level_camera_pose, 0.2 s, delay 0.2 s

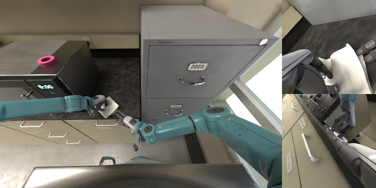R -92 601 237, -28 93 26, -69 -38 62, 30, tips 55 104 74, 27 144 97, 5 156 100. L -244 535 321, 0 100 1, -31 1 -95, 8, tips 16 -31 123, 15 -65 125, 7 -44 67. Camera 1449, 0 78 63, 100 0 0
R477650309472593526431462562030t500500500i500500500m500500500 L439634330500600501469501405008t500500500i500500500m500500500

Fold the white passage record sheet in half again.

R477652309475594523430466563015i500495505m501490510 L438632330500600501469501405010t499502501i500501500m500500505
